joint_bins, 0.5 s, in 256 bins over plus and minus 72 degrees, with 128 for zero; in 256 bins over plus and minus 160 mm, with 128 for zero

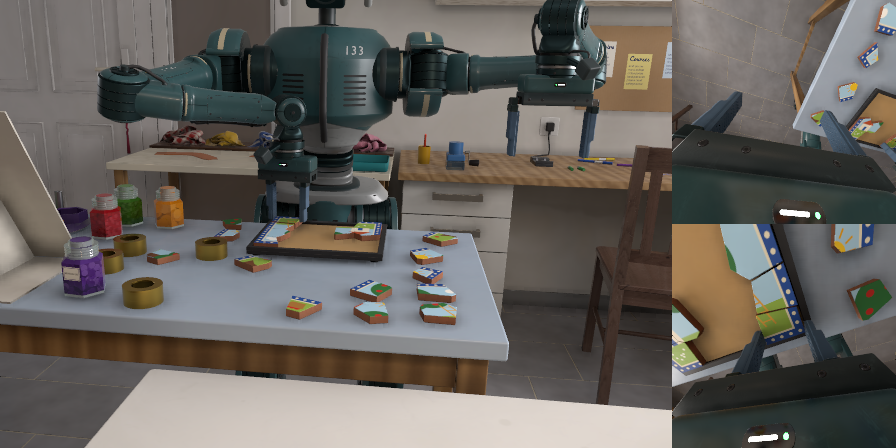R joints 83 26 -102 139 -105 85 129, 229 -66 34, 0 0 -100, -24 -97 0, 55. L joints 103 76 -86 107 -82 105 -148, 397 390 202, 0 0 -100, 0 -100 0, 110. Torso joints 356. Base. Camera 1405 65 343, -96 -3 -27, -3 100 2

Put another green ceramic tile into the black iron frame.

127 128 127 128 127 128 128 163 128 128 128 128 128 128 128 162 128 128 128 128
